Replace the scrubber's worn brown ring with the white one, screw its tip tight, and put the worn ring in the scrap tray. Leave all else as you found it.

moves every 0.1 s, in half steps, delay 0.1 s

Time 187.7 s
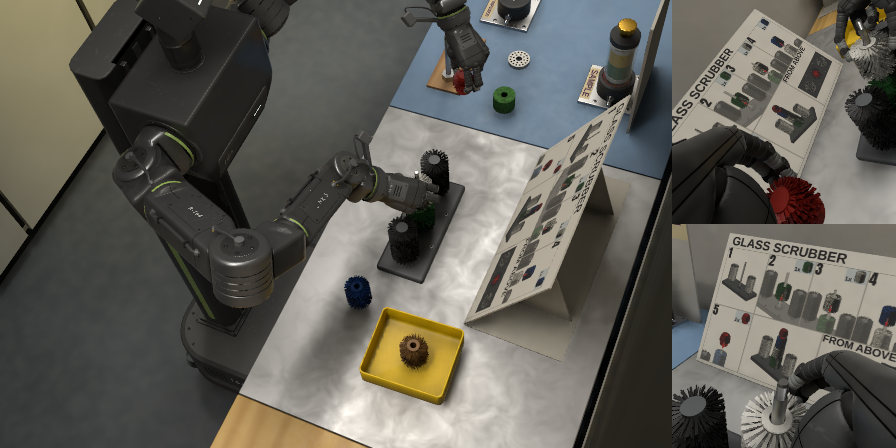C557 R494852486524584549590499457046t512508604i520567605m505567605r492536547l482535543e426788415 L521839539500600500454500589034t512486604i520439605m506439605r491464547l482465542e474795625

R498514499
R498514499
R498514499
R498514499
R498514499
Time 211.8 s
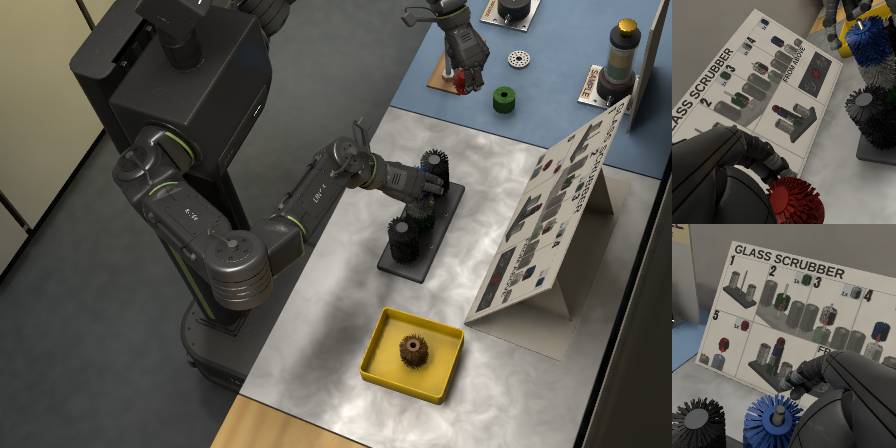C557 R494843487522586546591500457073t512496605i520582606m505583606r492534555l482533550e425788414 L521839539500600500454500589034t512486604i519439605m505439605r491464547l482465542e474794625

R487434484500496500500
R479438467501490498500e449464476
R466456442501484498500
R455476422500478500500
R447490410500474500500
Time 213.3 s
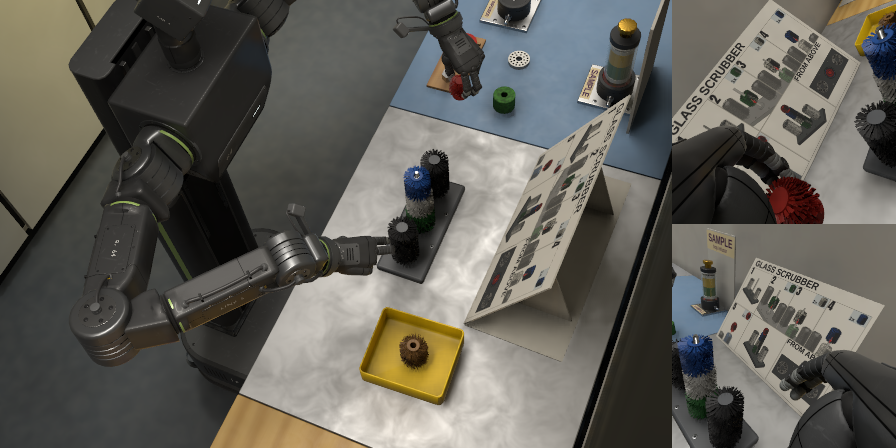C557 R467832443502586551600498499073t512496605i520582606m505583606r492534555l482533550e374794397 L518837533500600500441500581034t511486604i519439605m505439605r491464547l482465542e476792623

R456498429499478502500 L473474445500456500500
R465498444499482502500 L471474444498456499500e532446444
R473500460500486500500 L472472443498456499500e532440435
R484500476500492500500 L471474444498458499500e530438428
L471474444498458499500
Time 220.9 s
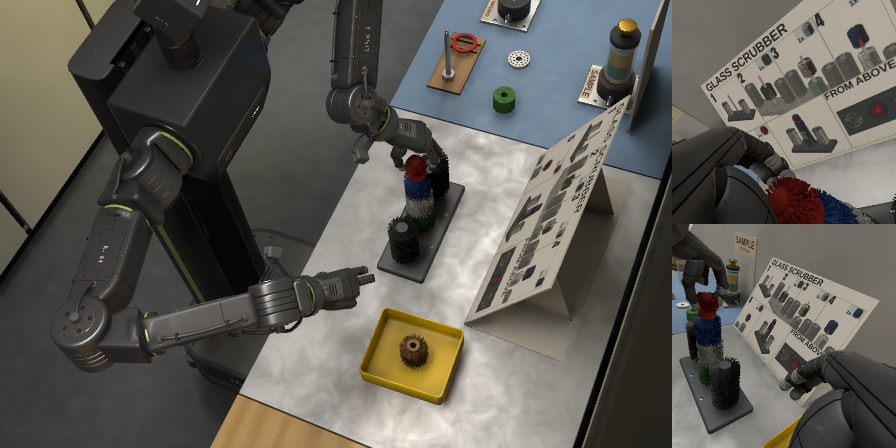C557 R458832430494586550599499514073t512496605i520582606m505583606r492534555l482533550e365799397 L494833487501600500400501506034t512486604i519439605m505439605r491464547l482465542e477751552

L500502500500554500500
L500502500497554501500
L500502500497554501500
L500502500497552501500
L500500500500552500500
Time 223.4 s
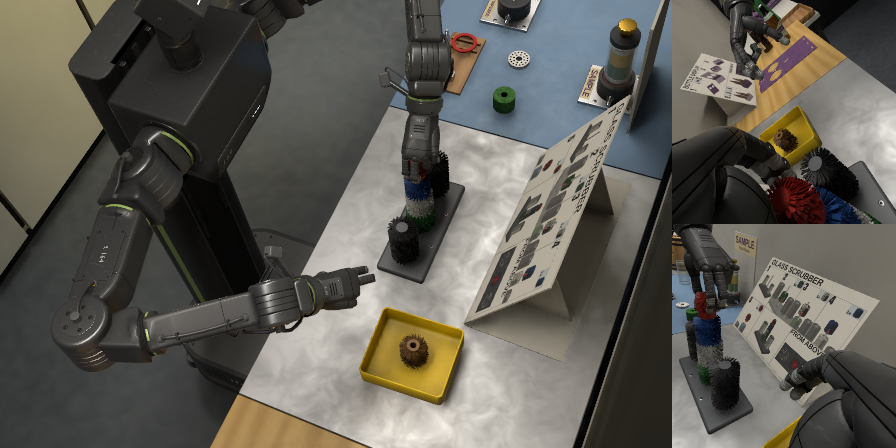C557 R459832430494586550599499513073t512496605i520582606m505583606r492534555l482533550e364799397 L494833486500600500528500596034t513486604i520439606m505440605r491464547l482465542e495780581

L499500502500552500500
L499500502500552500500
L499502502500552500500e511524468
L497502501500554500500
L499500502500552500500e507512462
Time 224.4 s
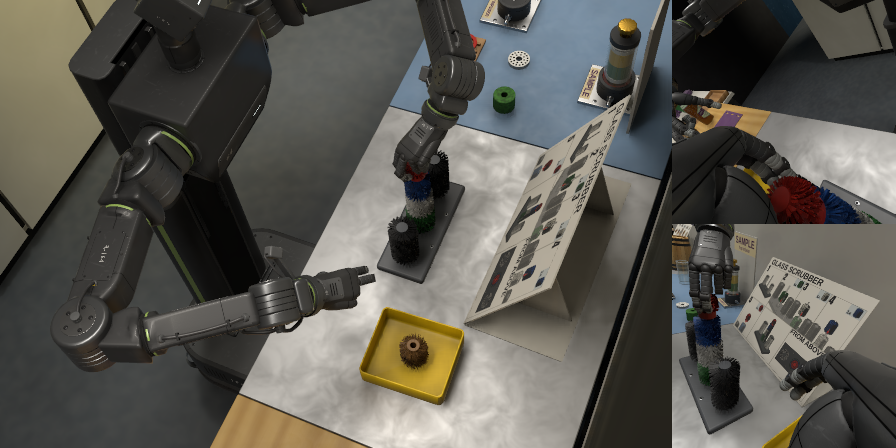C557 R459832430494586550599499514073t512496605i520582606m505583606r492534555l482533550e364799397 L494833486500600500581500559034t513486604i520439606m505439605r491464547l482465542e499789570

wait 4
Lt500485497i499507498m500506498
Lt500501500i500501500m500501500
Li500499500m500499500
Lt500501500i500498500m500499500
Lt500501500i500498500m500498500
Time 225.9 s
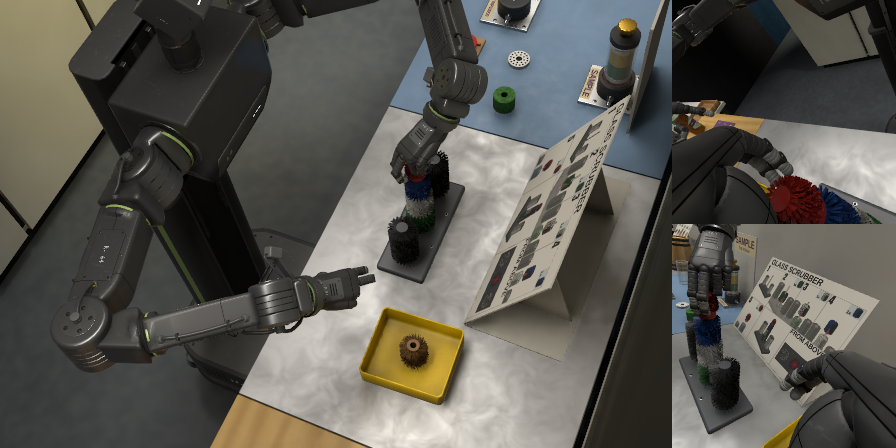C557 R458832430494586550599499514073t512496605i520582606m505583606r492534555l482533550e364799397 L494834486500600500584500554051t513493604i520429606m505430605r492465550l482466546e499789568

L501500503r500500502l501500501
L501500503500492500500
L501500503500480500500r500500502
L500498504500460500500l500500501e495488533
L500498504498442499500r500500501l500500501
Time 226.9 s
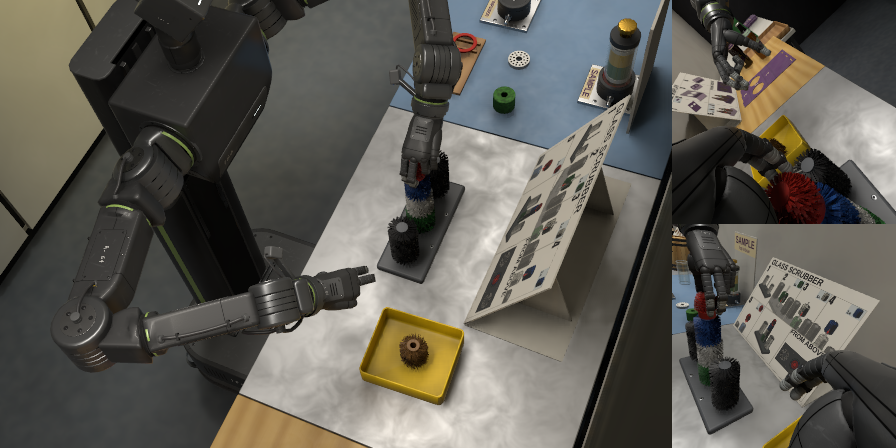C557 R459832430494586550599499514073t512496605i520582606m505583606r492534555l482533550e364799397 L495834486501600501531499595050t513492604i520429606m505430605r492466556l482467549e496782580

L495498502497374501500e434364472
L496498505498376499500e449400461
L497496503498374499500e467436449
L499496502497372497500
L503496499497370497500
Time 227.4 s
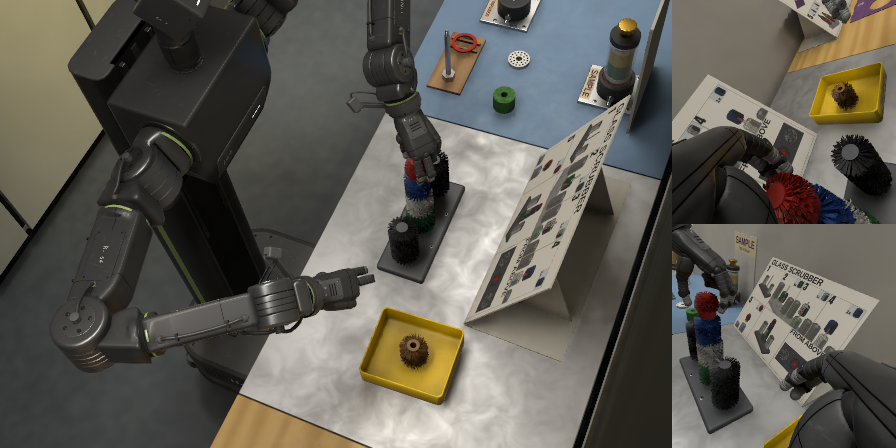C557 R458832430494586550599499514073t512496605i520582606m505583606r492534555l482533550e364799397 L494834487498600501447498585050t513492604i520429606m505430605r492466556l482467550e486760577

L503496499498368495500e469460394
L500496500500368496500
L497496501502374496500e460470383
L497496501502388496500e459476391
L498498504502406496500
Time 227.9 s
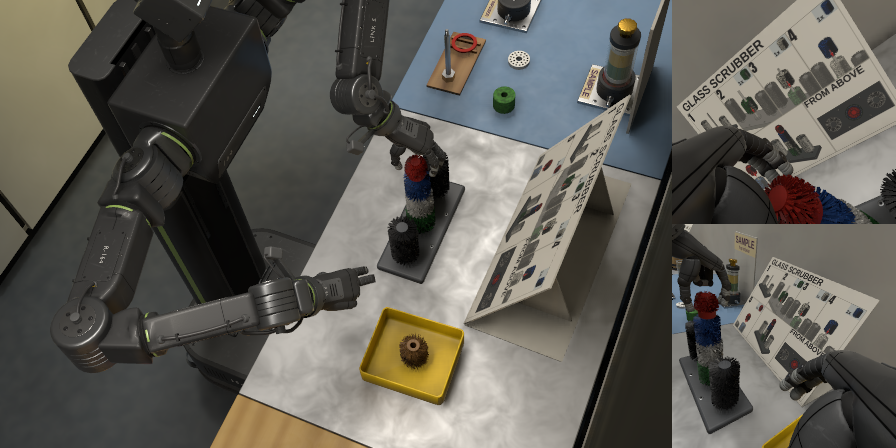C557 R458832430494586550599499514073t512496605i520582606m505583606r492534555l482533550e364799397 L494834487499600499401499513050t513492604i520429606m505430605r492466556l482467550e480753558

L498500504502426496500
L498500504503448499500
hold
hold
L498498504500496500500
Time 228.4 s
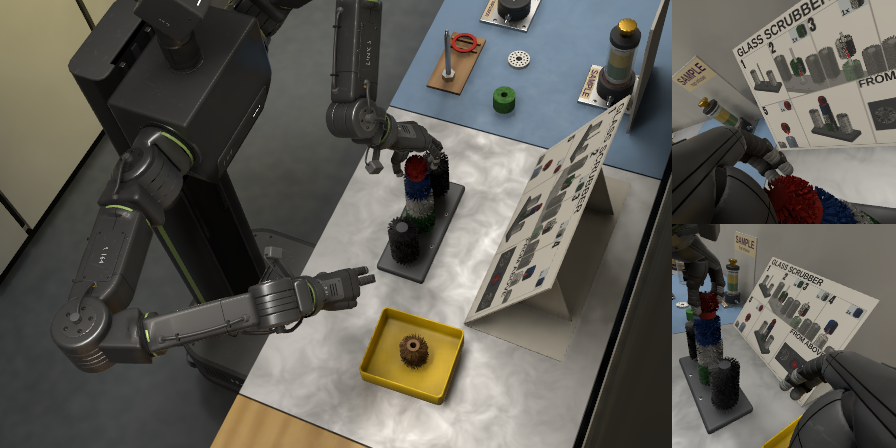C557 R459832430494586550599499514073t512496605i520582606m505583606r492534555l482533550e364799397 L494834487500600500404500471050t513492604i520429606m505430605r492466556l482467550e475752546

L498498504
hold
Lt500498500i499501500m500502500
Lt500495500i500504500m500505500
Lm500505500
Lt500495500i500504500m500505500
Lt500496500i500506500m500505500
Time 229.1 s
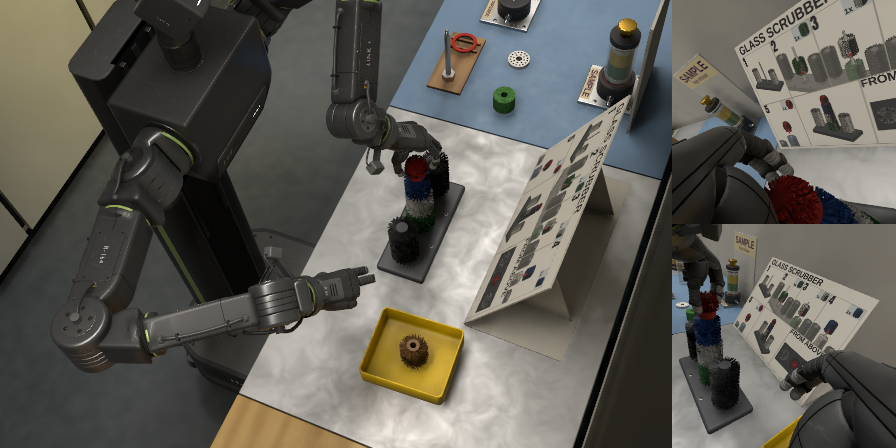C557 R458832430494586550599499514073t512496605i520582606m505583606r492534555l482533550e364799397 L494834487500600500405500470043t513489604i520432606m505433605r492466556l482467550e475752545

Lt500496500m500505500
Lt500501500i500506500m500501500
Lt500497499i500503499m500502499
Lt500486498i499507499m500507498r500500498l500500499
Lt501476494i498511497m500512496l501500498
Lt501481496i499510498m500510497r500500497
Lt501481496i499511498m500511497l501500498
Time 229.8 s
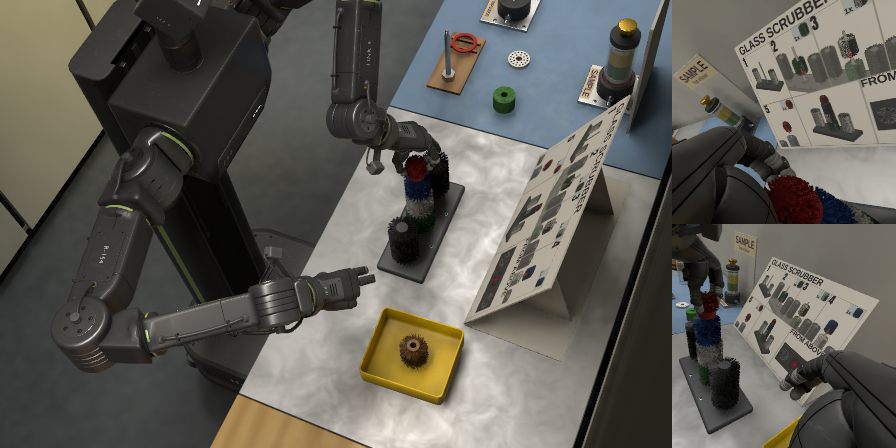C557 R458832430494586550599499514073t512496605i520582606m505583606r492534555l482533550e364799397 L494834487500600500405500470035t513484604i520438606m505437605r492466554l482467548e475752545

Lr500500498l500500498
Lr500500498
Lr500500498l500500498
hold
Lr500500498l500499498
hold
L498500504
L499500502500504500500r500499498l500499499
L499500502500514500500
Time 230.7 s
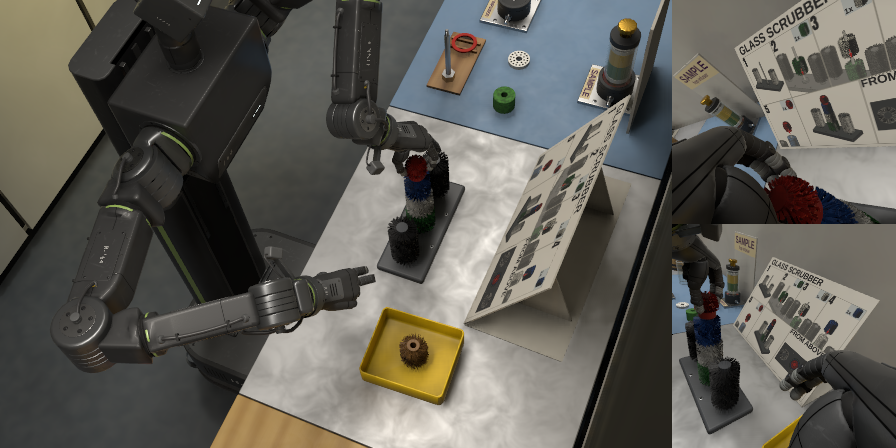C557 R459832430494586550599499514073t512496605i520582606m505583606r492534555l482533550e364799397 L494834487500600500405500470035t513485604i520439606m505437605r492467549l482466544e475752545

L499500502500530500500e502496516
L499500502500546500500
L499500502498564499500
L498500504498580499500
L498500504500594500500r500499499l500500499e525510580
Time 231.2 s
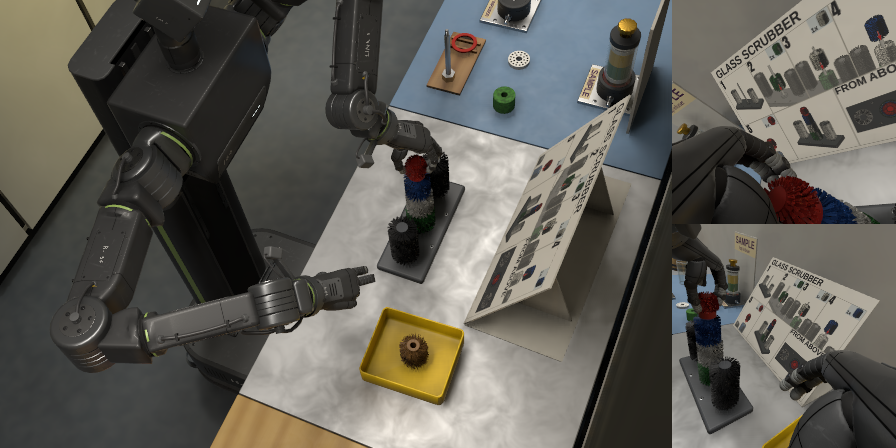C557 R458832430494586550599499514073t512496605i520582606m505583606r492534555l482533550e364799397 L494834487500600500400500497034t513485604i520439606m505438605r492466548l482465543e476751550

L498500504500600500500t502477494i498511497m500511497
L498500504500602500500t502475493i498512497m499512496
L498500504498604499500t502472492i498514497m499513496r499499500
L500500504498604499500e543556594
L500500504498604499500
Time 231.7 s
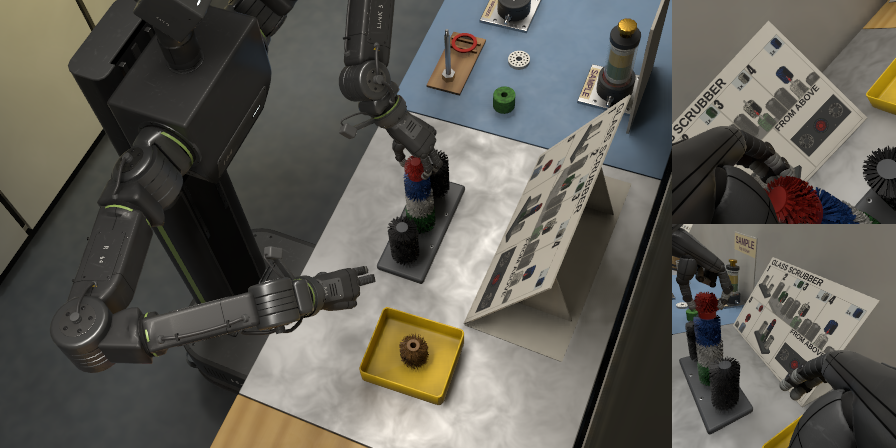C557 R458832430494586550599499513073t512496605i520582606m505583606r492534555l482533550e364799397 L494834487500600500421500561034t514485604i520439606m504438605r492464547l482465542e482755567

L500500504498604499500t501473492i499514496
L500500504498604499500
L500498504497604501500
L501498503497604501500
L501500503497604501500
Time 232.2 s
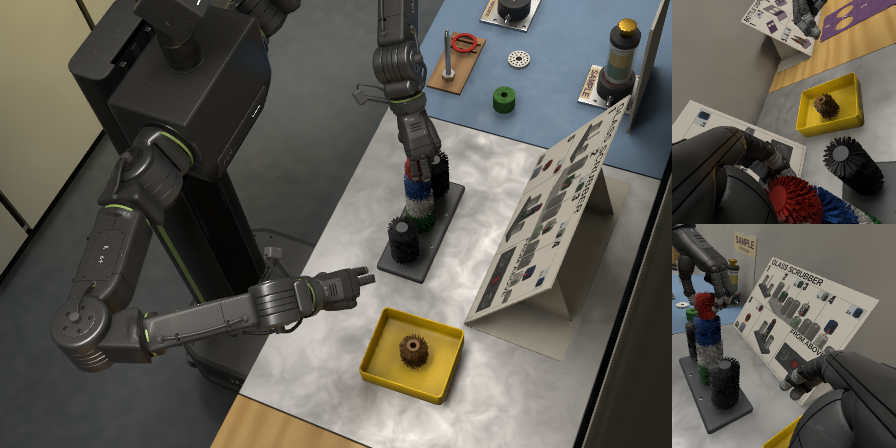C557 R458832430494586550599499513073t512496605i520582606m505583606r492534555l482533550e364799397 L494834487500600501480499598034t514484604i520439605m504438605r491464547l481465542e489766580

L501500503497604501500
L501500503499604502500
L501500503498606504500t499473492e529570456
L501500503498602504500
L501498503498592504500e517534440
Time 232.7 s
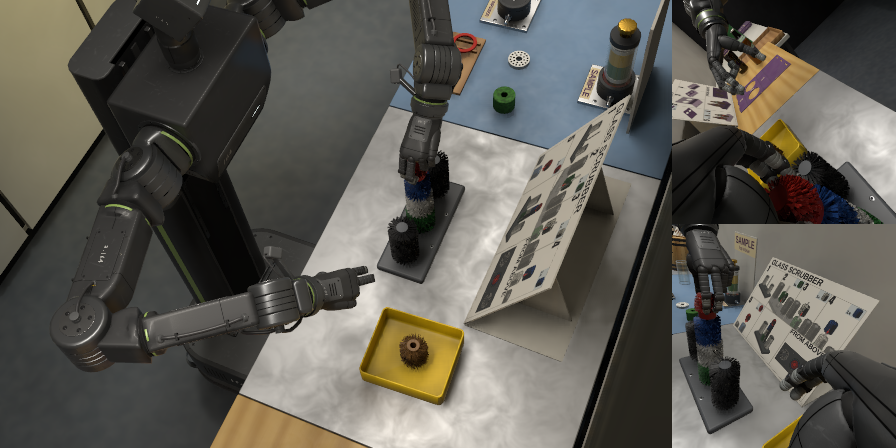C557 R458832430494586550599499513073t512496605i520582606m505583606r492534555l482533550e364799397 L494834487501600501549499587034t515484604i521438605m504438605r491464547l481465542e497784580

L502498501499576502500t497473492
L502500501499558502500
L502500501499542502500
hold
hold
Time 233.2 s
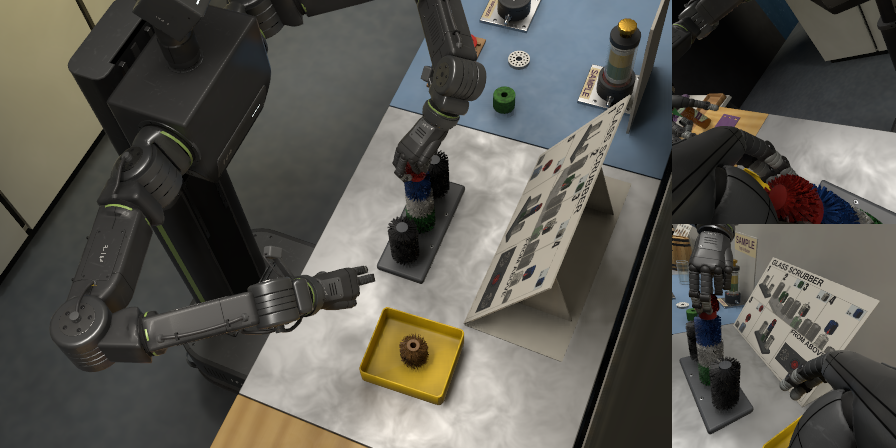C557 R458832430494586550599499514073t512496605i520582606m505583606r492534555l482533550e364799397 L494834487500600499583500556034t515484604i521438605m505438605r491464547l481465542e499790570

hold
hold
hold
L499500502500500500500
Lt497474492i498515496m501514495
hold
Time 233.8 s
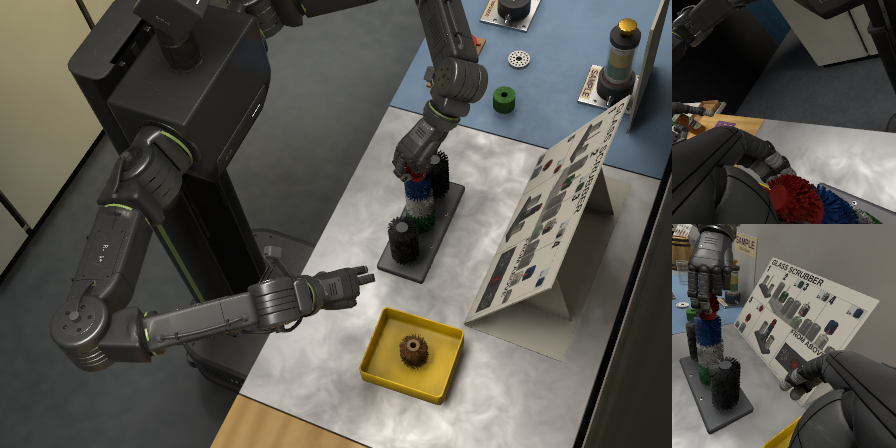C557 R458832430494586550599499514073t512496605i520582606m505583606r492534555l482533550e365799397 L494834487500600499584500554034t514484604i521438605m505438605r491464547l481465542e499790569

hold
Lt498483496i498510498m499510497
Lt500496500i499502500m499503500
Lt501501500i500499500m499500500
Lt501501500i500498500m500499500
Lt501501500i500498500m500498500
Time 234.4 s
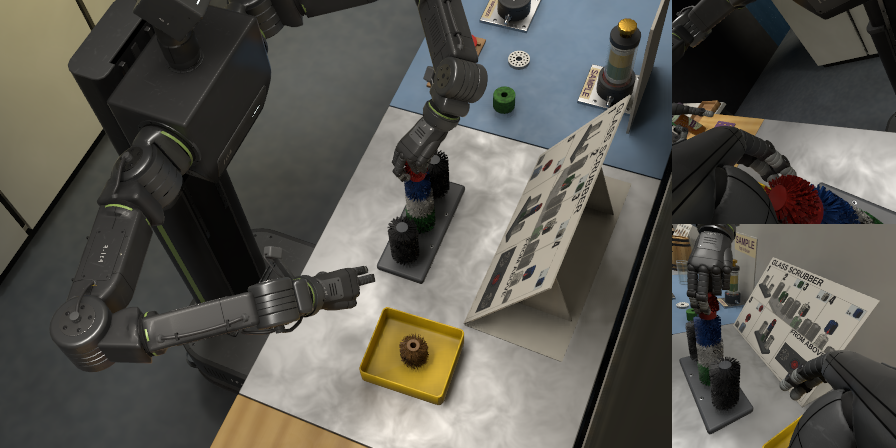C557 R458832430494586550599499514073t512496605i520582606m505583606r492534555l482533550e364799397 L494834487500600499585500553037t513486605i521437606m505436606r491464547l481465542e499790569

Lt500502500i500498500m500498500
Lt500507500i499494500m500494500r500500501l500500501
Lt499506500i499493500m500494500r500501504l500501502
Li499495500m500496500r500501503l501502505
Lt499501500i500499500r500501505l501501503
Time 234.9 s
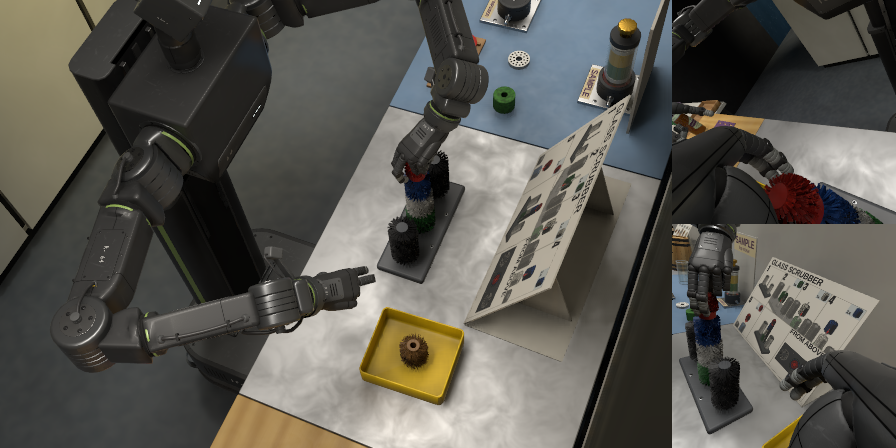C557 R459832430494586550599499514073t512496605i520582606m505583606r492534555l482533550e364799397 L494834486500600500584500554050t513492605i520430606m506430606r491465549l481466544e499790569

L499498502r500500503
Li500501500r500499503l500500501
L499498502500496500500r500500502l500500501
L497498501500484500500
L497498501500468500500l500500501
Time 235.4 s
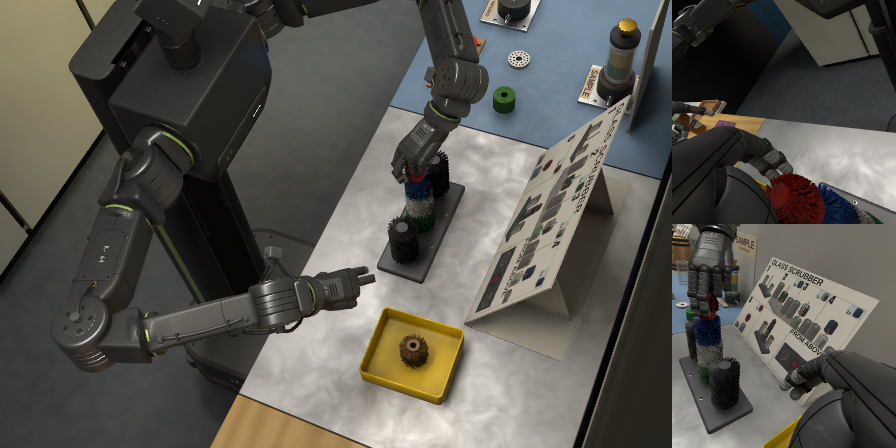C557 R459832430494586550599499514073t512496605i520582606m505583606r492534555l482533550e364799397 L495834486500600500584500555050t513492605i520430606m506429606r491465554l482467547e499790569

L497500501500446500500r500501501l500500501
L498500504500426500500l500500501e490476550
L498498504500404500500l501500501
L498498504500386500500r500500501l501500501e471432557
L497496503498376499500
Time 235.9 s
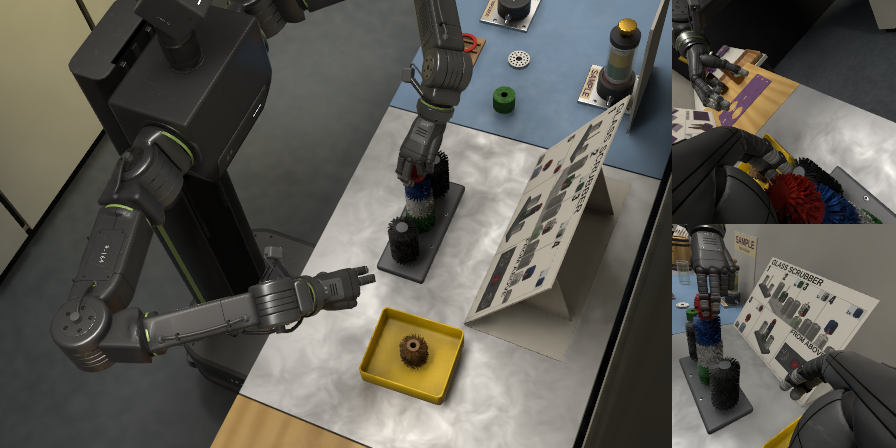C557 R459832430494586550599499514073t512496605i520582606m505583606r492534555l482533550e364799397 L495834486500600501551499586050t513492605i520430606m506429606r491466555l482467549e498787577

L497496503496372500500l500500501
L497496503496372500500
L497496503496372500500e449392466
L497496501498372499500
L500496500499370497500
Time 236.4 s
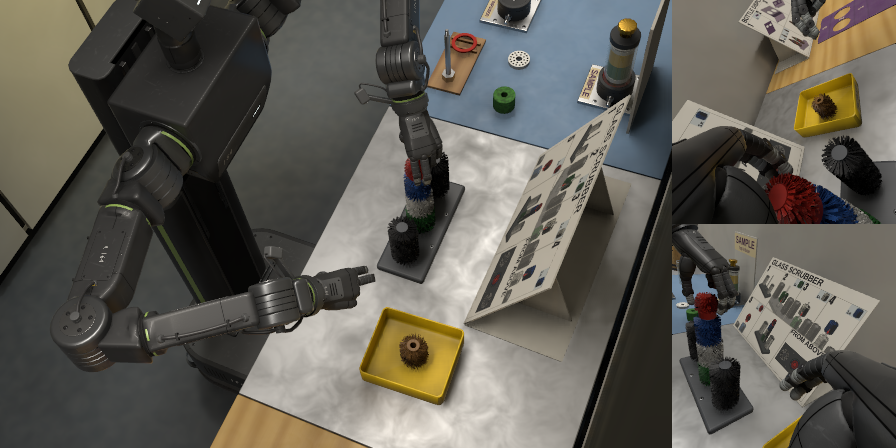C557 R458832430494586550599499514073t512496605i520582606m505583606r492534555l482533550e364799397 L494834487499600501467499594050t513492605i520430606m506429606r491466556l482467550e489766580

L502496501497368497500
L502496501498368495500e470454396
L499496502500368496500e464460385
L499496502502372496500e455462379
L499496502502384496500
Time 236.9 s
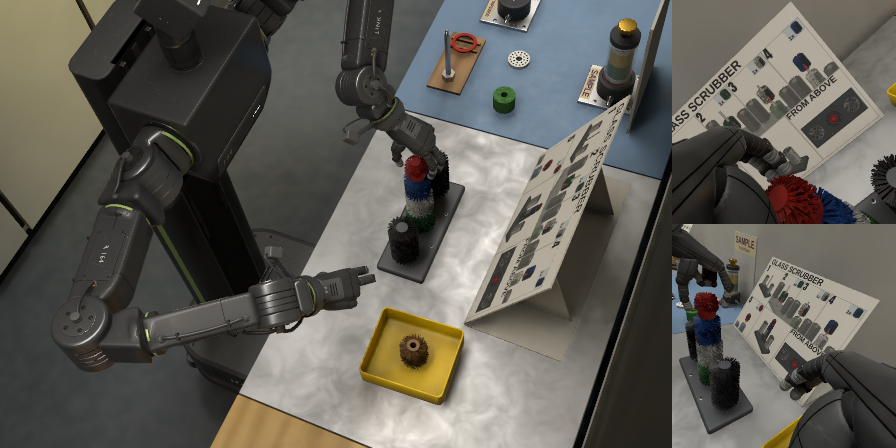C557 R459832430494586550599499514073t512496605i520582606m505583606r492534555l482533550e364798397 L494834487499600499405499532050t513492605i520430606m506429606r491466556l482467550e483755564

L499498502502402496500
L498498504502424496500e474494428
L498498504503444499500e474492443
L498498504503466499500
hold
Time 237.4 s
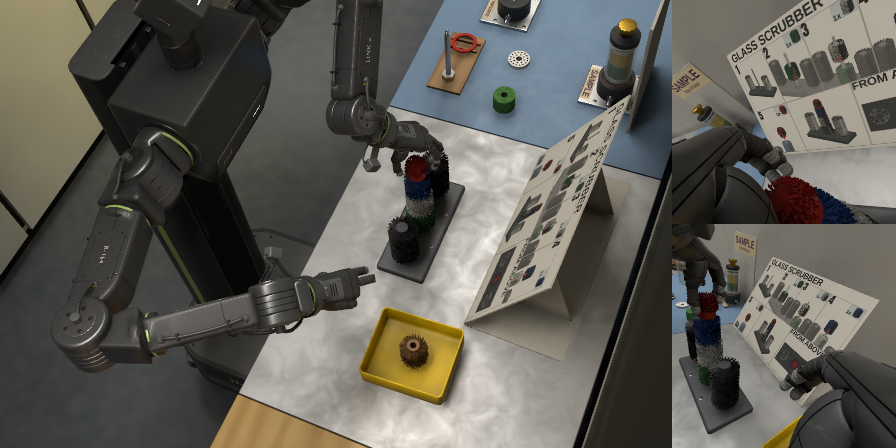C557 R459832430494586550599499514073t512496605i520582606m505583606r492534555l482533550e364798397 L494834487500600500403500474050t513492605i520430606m506429606r491466556l482467550e476752547

hold
hold
hold
Lt500496500i500503500m500504500
Lt500495500i500504500m500505500
Li500504500m500506500
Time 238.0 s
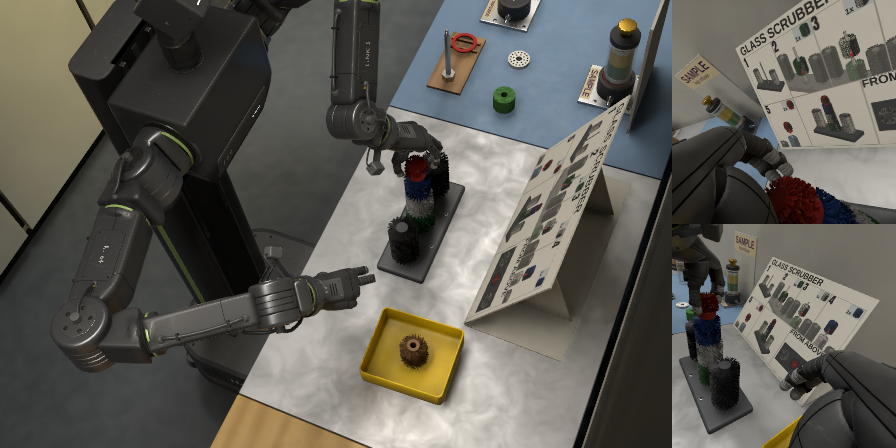C557 R459832430494586550599499514073t512496605i520582606m505583606r492534555l482533550e364798397 L494834487501600500405501470047t513490605i520431606m506431606r491466556l482467550e474751545

Lt500496500i500505500m500506500
Lt500496500i500505500m500506500
Lt500496500i500506500m500503500
Lt500501500i500506500m500501499
Lt500493499i499504499m500505498r500500499
Lt501482496i499508498m499510497r500500497l501500498
Lt502475494i498511497m499513496
Lt502481496i499509498m500510497
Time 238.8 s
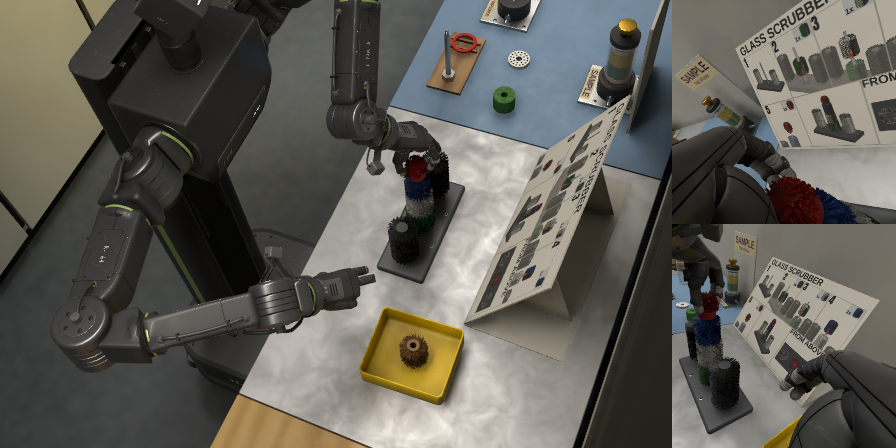C557 R459832430494586550599499514073t512496605i520582606m505583606r492534555l482533550e364798397 L494834487501600500405501470036t513486605i520438606m505437605r491466555l482467549e474751545

Lr500500498l500500498
Lr500500498
Lr500500498l500500498
hold
Lr500500498l501499498
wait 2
Lr500499498l500500498
L498500504500508500500
L498500504500518500500
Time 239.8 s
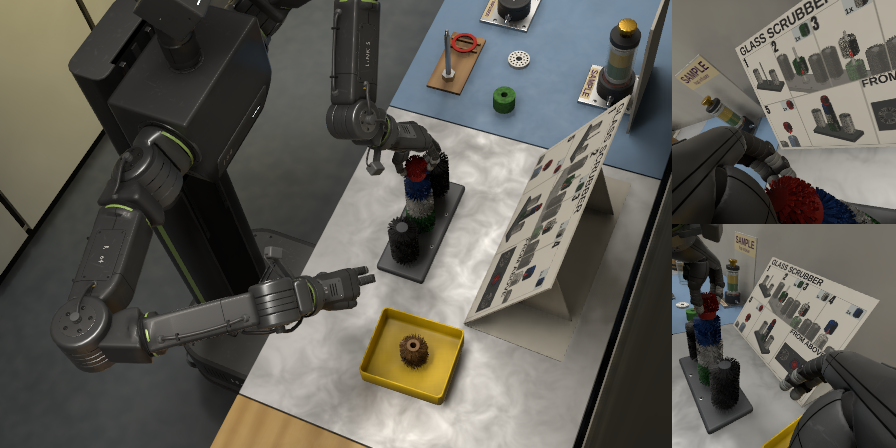C557 R459832430494586550599499514073t512496605i520582606m505583606r492534555l482533550e364798397 L494834487501600500405501470035t513485604i520438605m505437605r492466549l482466544e474751545

L498500504498536499500
L498500504498550499500r500499499l500499500
L498500504499568502500e516500555
L498500504499584502500
L498500504500596500500t500481496i499510498r500499499
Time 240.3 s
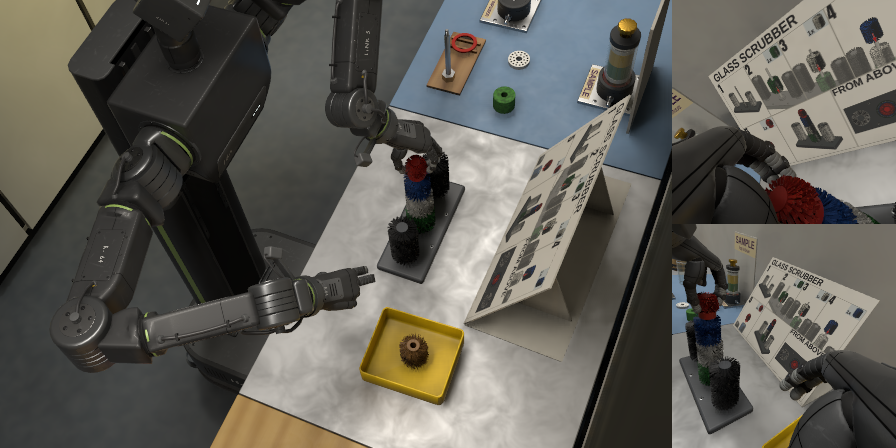C557 R458832430494586550599499514073t512496605i520582606m505583606r492534555l482533550e364798397 L494834487500600500400500500035t514485604i520438605m505438605r492465547l482465543e476751550

L498500504500602500500t500478495i498511498m500511497e530518589
L498500504500604500500t500475493i498512497m500512496e538536594
L498500504500604500500t500474492i498513496m500513496e544554597
L498500504498604499500
L500500504497604501500t501474493i499513497
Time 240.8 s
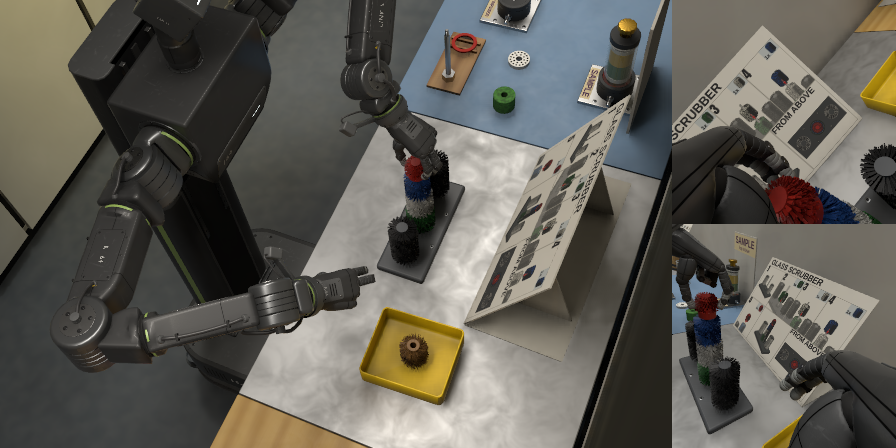C557 R458832430494586550599499513073t512496605i520582606m505583606r492534555l482533550e364799397 L494834487500600501424500564035t513485604i520438605m505438605r492464547l482465543e483755567

L500498504497604501500
L501498503497604501500
L501498503498604499500
L501500503497604501500
L501500503497604501500
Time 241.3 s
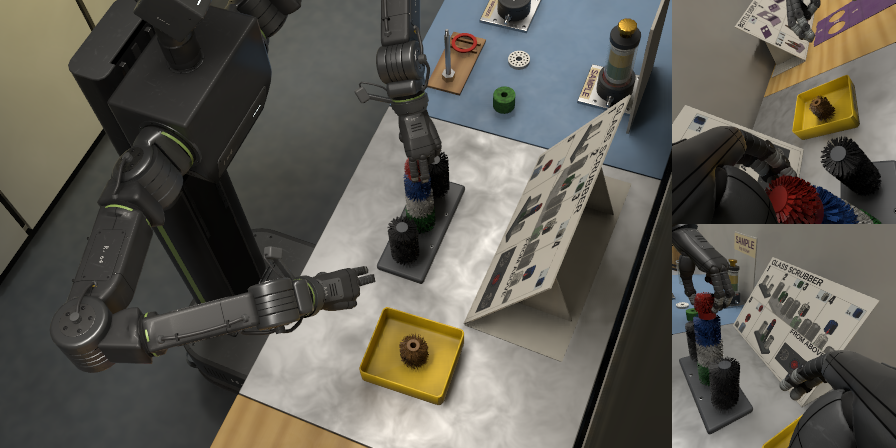C557 R458832430494586550599499513073t512496605i520582606m505583606r492534555l482533550e364799397 L494834487501600501485499599035t513485604i521439605m506438605r492464547l482465543e490768581

L501500503497604501500e539592490
L501500503499604502500
L499500502498604504500
L499498502498598504500e523550440
L499498502498588504500
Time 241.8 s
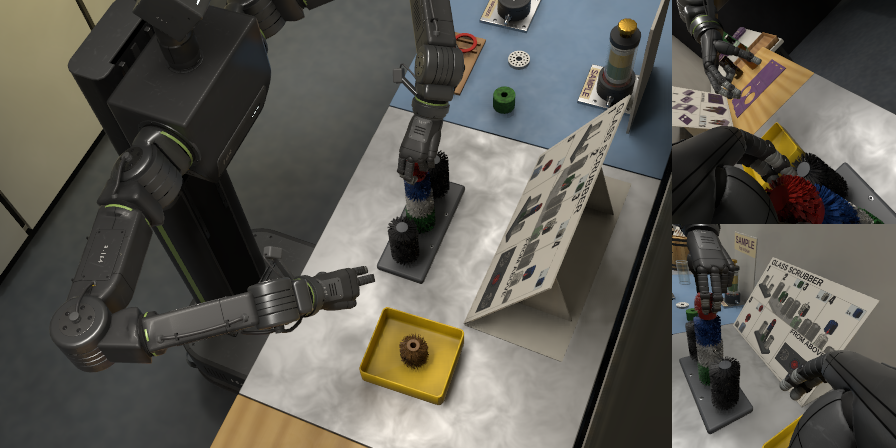C557 R458832430494586550599499513073t512496605i520582606m505583606r492534555l482533550e364799397 L494834487501600500553499585035t515485604i521438605m506438605r492464547l482465543e497785579

L499498502499572502500t498475493e509512443
L499498502499554502500
L499500502500536500500
hold
L500498500502508501500
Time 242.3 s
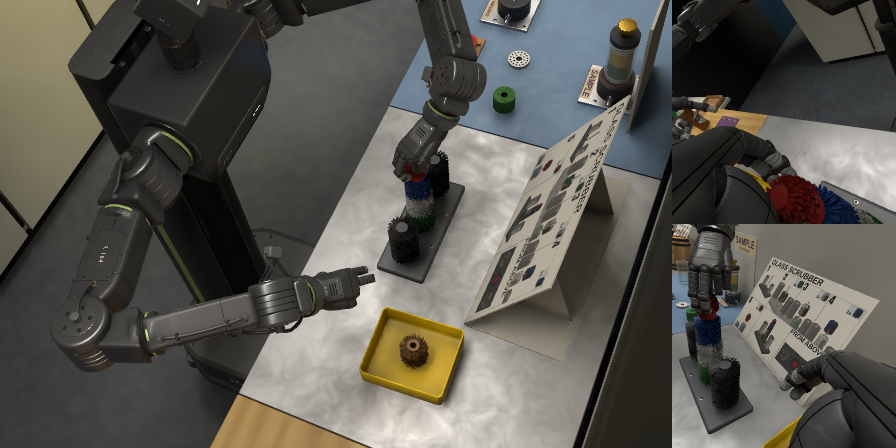C557 R458832430494586550599499514073t512496605i520582606m505583606r492534555l482533550e364799397 L494834487500600499583500556035t514484604i521438605m506438605r492464547l482465543e499789570

hold
hold
hold
L499500502500500500500
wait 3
Lt498481496i498510498m500510498
Lt499493499i499504499m500503499
Lt500501500i500499500m500499500
Lt500501500i500499500m500499500
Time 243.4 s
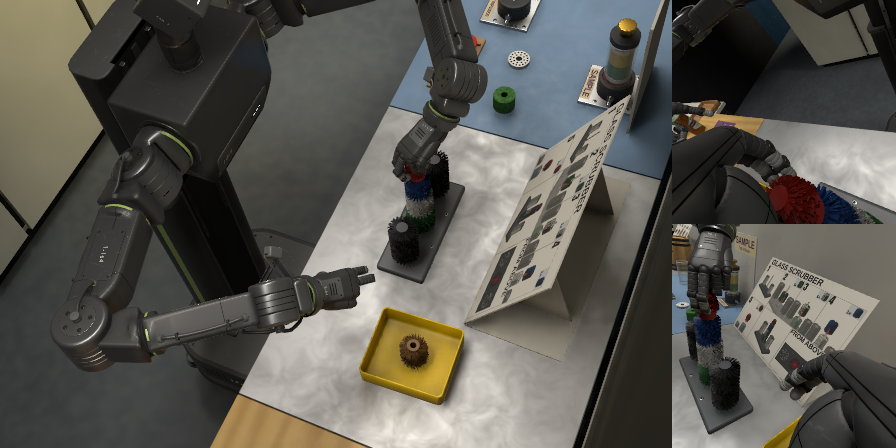C557 R458832430494586550599499514073t512496605i520582606m505583606r492534555l482533550e364799397 L494834486500600499584500554035t514485604i521438605m506437605r492464547l482465543e499789569

Lt500502500i500498500m500498500
Lt500502500i500498500m500498500
Lt499505500i500495500m500495500r500501501l500500501
Lt499505500i499494500m500495500l501502502
Li499496500r500502505l500502504
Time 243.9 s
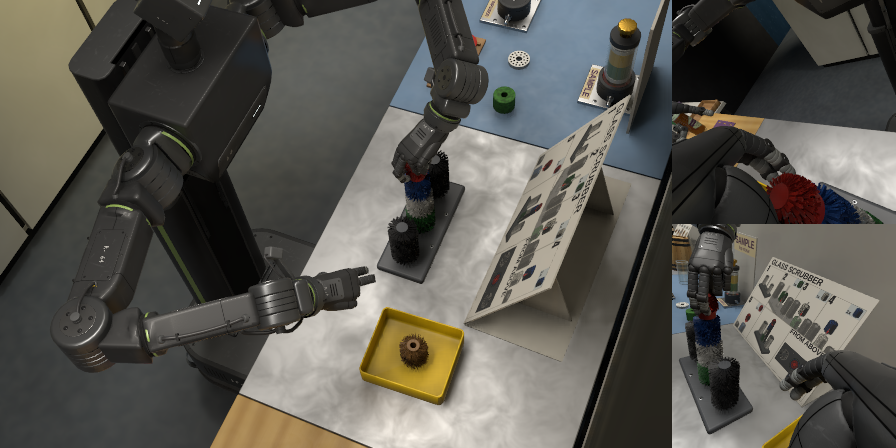C557 R459832430494586550599499514073t512496605i520582606m505583606r492534555l482533550e364799397 L494834486500600500584500554042t514489605i521434605m506434605r492464547l482465543e499789569

Lt499501500r500501504l500501503
Lt499500500l500500502
L499498502r500500502l500500501
L499498502500498500500l500500501
L499498502500486500500r500500502l500500501
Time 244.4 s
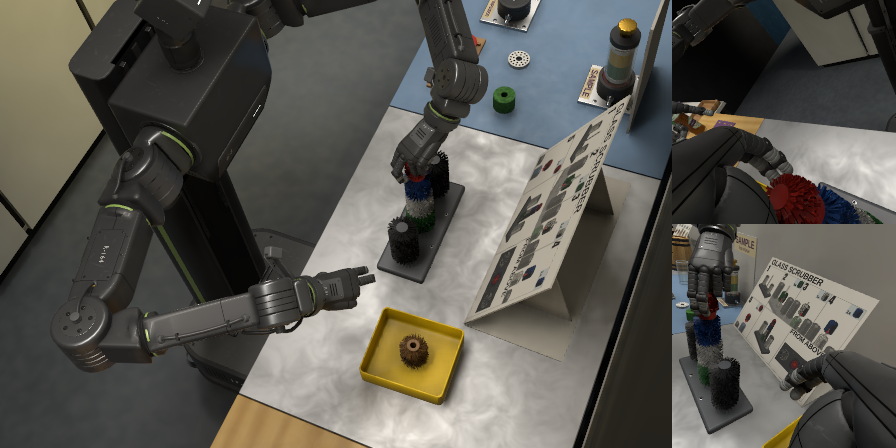C557 R459832430494586550599499514073t512496605i520582606m505583606r492534555l482533550e364799397 L494834486500600500584500554050t513492605i520430605m506430605r492466552l482467547e499789569

L499498502500472500500l500500501
L498498504500450500500r500500502l500500501
L498498504500430500500l500500501e490476550
L498498506500408500500r500500502l501500502
L498498504498390499500e471434557
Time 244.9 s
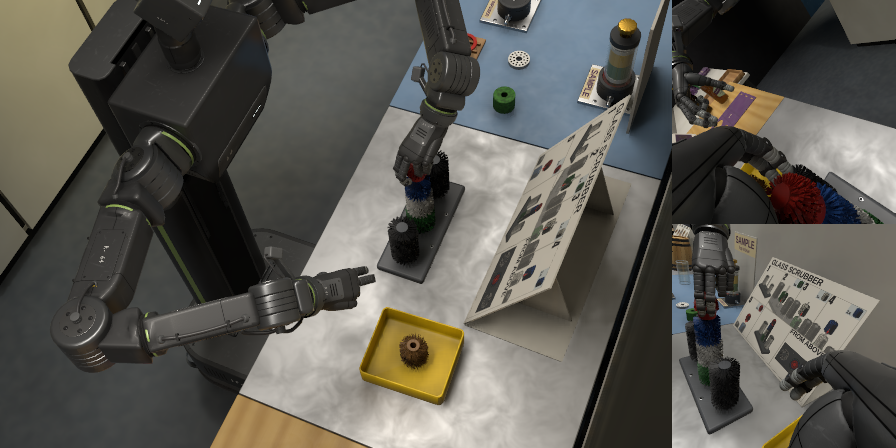C557 R459832430494586550599499514073t512496605i520582606m505583606r492534555l482533550e364799397 L495834486500600501565499576050t513492605i520430605m506430605r492466555l482467548e499787574

L497498503497378501500
L497498503496374500500
L495496502496374500500e433362483
L495496502497376501500e436376462
L495496502498374499500e464428457
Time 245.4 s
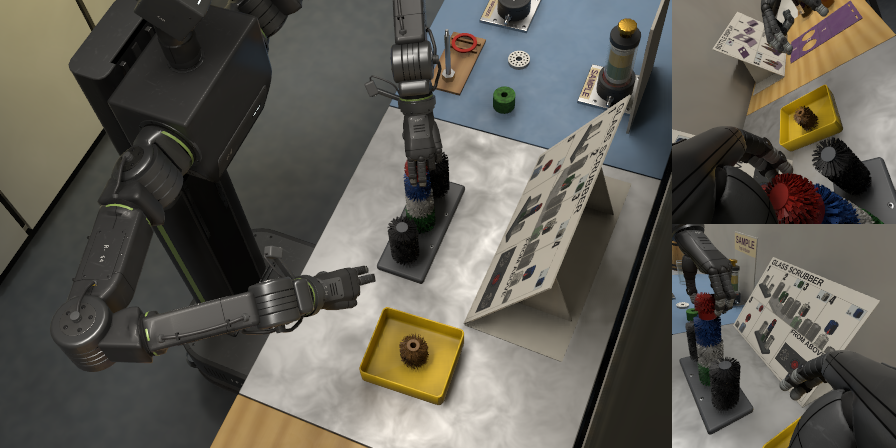C557 R459832430494586550599499514073t512496605i520582606m505583606r492534555l482533550e364799397 L495834487500600501488499599050t513492605i520430605m506430605r492466556l482467550e491769581

L499496502498372499500e487470449
L502496501497370497500
L506496500498368495500
L502496501500368496500e473462389
L500496500500370496500e461460377
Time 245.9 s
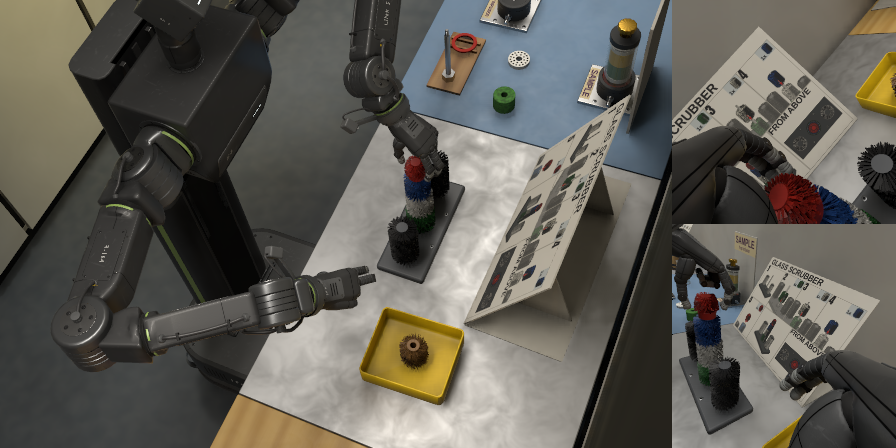C557 R459832430494586550599499514073t512496605i520582606m505583606r492534555l482533550e364799397 L494834487498600500416499554050t513492605i520430605m506430605r492466556l482467550e485759570

L497496501502380496500
L497498503502396496500e457476397
L497498503503416497500e456478414
L498500504503436499500
L499498502501460498500
